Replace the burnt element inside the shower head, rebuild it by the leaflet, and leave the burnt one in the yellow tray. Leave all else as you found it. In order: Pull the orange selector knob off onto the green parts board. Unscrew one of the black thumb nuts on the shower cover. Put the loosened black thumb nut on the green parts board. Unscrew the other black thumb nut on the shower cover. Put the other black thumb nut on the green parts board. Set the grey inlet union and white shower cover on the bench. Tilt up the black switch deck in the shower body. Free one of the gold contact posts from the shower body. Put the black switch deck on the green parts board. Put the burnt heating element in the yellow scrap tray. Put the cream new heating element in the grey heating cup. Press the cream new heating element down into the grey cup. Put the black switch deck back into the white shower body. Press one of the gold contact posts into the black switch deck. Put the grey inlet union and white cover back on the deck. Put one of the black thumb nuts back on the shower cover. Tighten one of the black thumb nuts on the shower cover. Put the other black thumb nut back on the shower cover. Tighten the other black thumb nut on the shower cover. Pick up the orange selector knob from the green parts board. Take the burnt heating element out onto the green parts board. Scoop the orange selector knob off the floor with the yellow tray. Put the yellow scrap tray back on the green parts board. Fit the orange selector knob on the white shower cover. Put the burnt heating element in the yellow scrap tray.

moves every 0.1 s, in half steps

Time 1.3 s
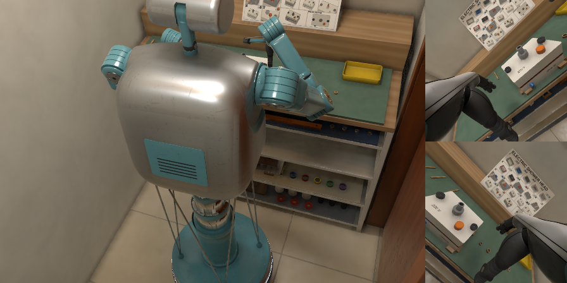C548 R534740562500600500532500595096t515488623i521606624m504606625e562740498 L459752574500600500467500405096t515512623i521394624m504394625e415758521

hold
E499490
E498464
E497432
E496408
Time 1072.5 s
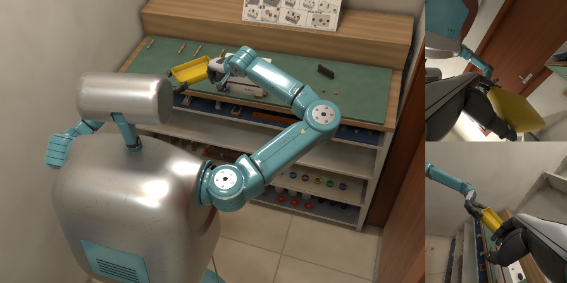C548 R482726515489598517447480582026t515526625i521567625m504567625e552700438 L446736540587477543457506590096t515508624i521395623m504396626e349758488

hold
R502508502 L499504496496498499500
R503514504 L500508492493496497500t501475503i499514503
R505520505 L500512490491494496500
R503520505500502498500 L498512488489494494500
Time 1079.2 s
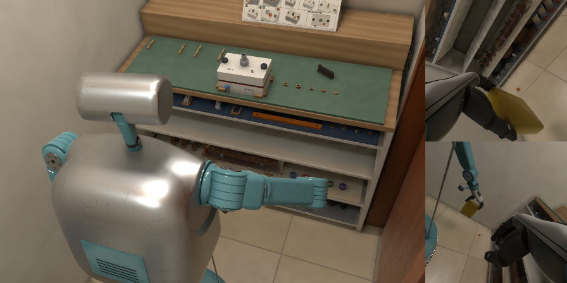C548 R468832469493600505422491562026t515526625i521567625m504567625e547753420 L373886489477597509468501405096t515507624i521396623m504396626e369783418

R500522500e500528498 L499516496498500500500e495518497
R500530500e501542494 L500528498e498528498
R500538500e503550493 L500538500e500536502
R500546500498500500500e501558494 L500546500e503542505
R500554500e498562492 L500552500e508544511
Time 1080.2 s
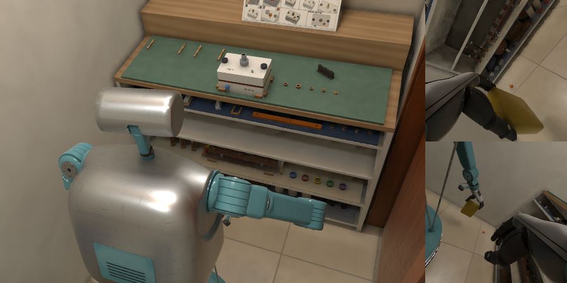C548 R468855469493600504422492562026t515526625i521567625m504567625e547779417 L372908489477597509467501405096t515507624i521396623m504396626e370802421

R500544500e502554498 L500544498e503540504
R500544498e502554498 L500542500e503540504
R500544500e502554498 L500542498498500500500e503540504
R500542500e502552498 L500542498e503538504
R500544500e502552498 L500544500e504540507
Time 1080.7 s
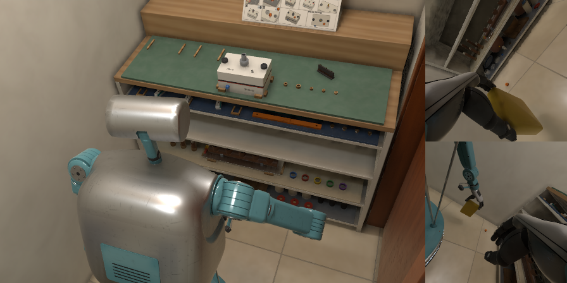C548 R468866469493600504422492562026t515526625i521567625m504567625e548792416 L372919488477597508467500405096t514507624i521396624m504396626e371812422

R500542500e502552498 L500542502e503538505
R500544500e501552496 L500542500e503540505
R500544500e501552496 L500542500e503538505
R500542500e502552498 L500542500e504538507
R500542500e502550498 L500542502t501476503e503538505
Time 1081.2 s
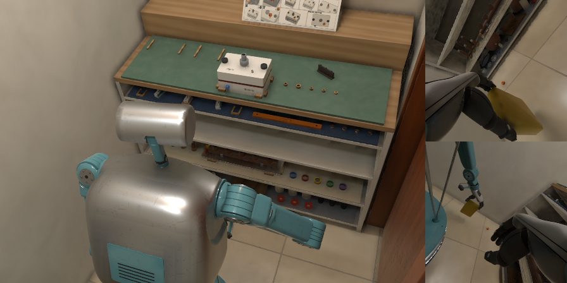C548 R468877469493600504422492562026t515526625i521567625m504567625e548806416 L372931488477597508467500405096t514507624i521396624m504396626e372822423

R500540500e502550498 L500540502e503538505
R500542500e499550496 L500540500e503538505
R500540500e499550496 L500540500e503536505
R500542500e499550494 L500542502e504538507
R500542500e499550494 L500542502502500500500e504538507
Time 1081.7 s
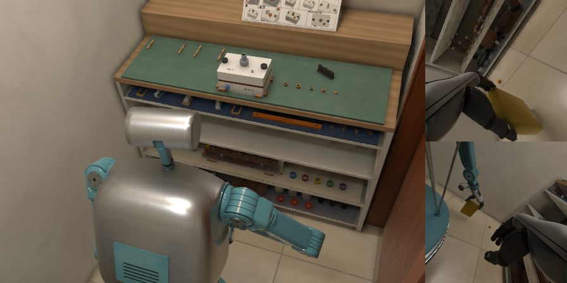C548 R468888469493600504422492563026t515526625i521567625m504567625e548819415 L372941489477597508467500406096t515507624i521396624m504396626e373832425

R500538500e499550494 L500538502e503536505
R500530502e501546494 L500530502e502532498
R500522502502500500500e500536492 L503520504e500524498
L502512502
L500504502502500500500
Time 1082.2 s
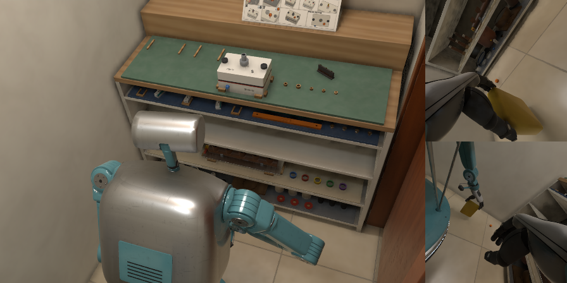C548 R468894469493600505422491562026t515526625i521567625m504567625e548828413 L373947489477597509467501405096t515507624i521396624m504396626e373839425

R500502500
hold
hold
hold
B503501500
B512504500
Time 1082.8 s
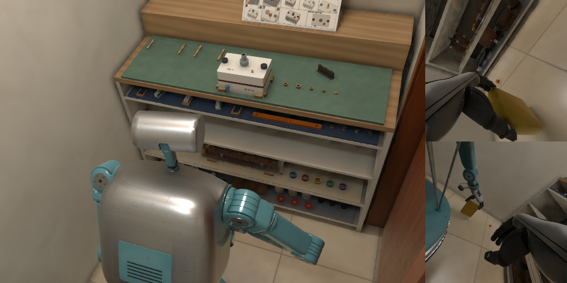C548 R468894470493600505422491562026t515526625i521567625m504567625e548828414 L373947490477597509467502405096t515507624i521396624m504396626e373839426

B523509500
B535515501
B544519501
B552521500
B556523500
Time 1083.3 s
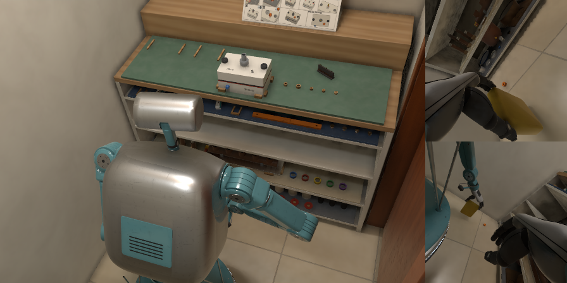C548 R467894494493600505422491562026t515526625i521567625m504567625e547828435 L371947514477597509467501405096t515507624i521396624m504396626e372839447

B558524501
B557523501
B553521501
B546519500
B538516500
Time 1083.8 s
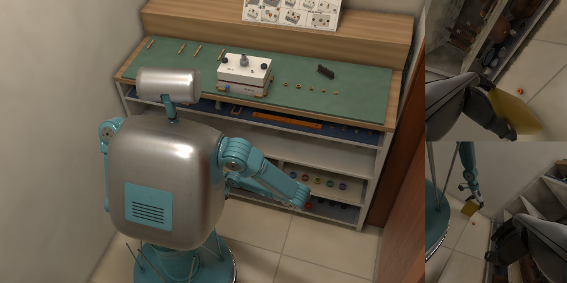C548 R465894526493600505422491562026t515526625i521567625m504567625e545828467 L369947545477597509468501405096t515507624i521396624m504396626e370839479

B528511500
B516506501
hold
hold
hold
